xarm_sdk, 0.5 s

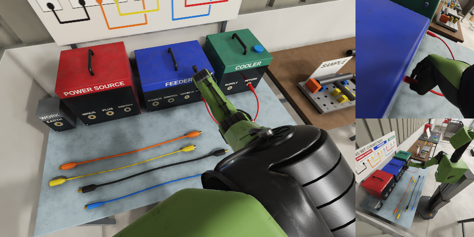R 526 -478 78, 30 15 -94, -31 -92 -24, 13, tips 15 34 123, 24 62 125, 6 62 125, -10 43 55. Base. Head -33 58. Camera 109 -39 800, 44 -29 -85, -55 -84 0
arm.set_servo_cartesian([526.1, -478.1, 78.1, -165.6, -13.3, -21.8])
arm.set_gripper_position(111)
arm.move_thumb(14.9, 34.1, 122.9)
arm.move_index(23.7, 61.6, 124.5)
arm.move_middle(5.8, 61.8, 124.9)
arm.move_ring(-10.1, 43.2, 55.4)
base.move(0.0, 0.0, 0.0)
head.move(-33.0, 58.0)

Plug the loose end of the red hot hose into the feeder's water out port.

arm.set_servo_cartesian([500.1, -475.9, 108.8, -168.9, -10.7, -21.9])
arm.set_gripper_position(236)
arm.move_thumb(14.9, 25.3, 123.9)
arm.move_index(23.7, 68.7, 125.5)
arm.move_middle(6.0, 69.2, 125.0)
arm.move_ring(-10.1, 41.2, 59.4)
base.move(-0.2, 0.0, 0.0)
